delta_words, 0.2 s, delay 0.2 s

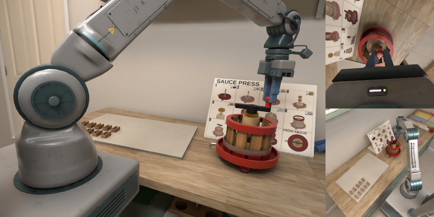R 352 108 618, 0 100 0, 8 0 -100, 22. Base. Camera 344, 1 24 97, 100 -4 0

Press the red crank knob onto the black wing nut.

R right 1 up 1 open 18 B500500500
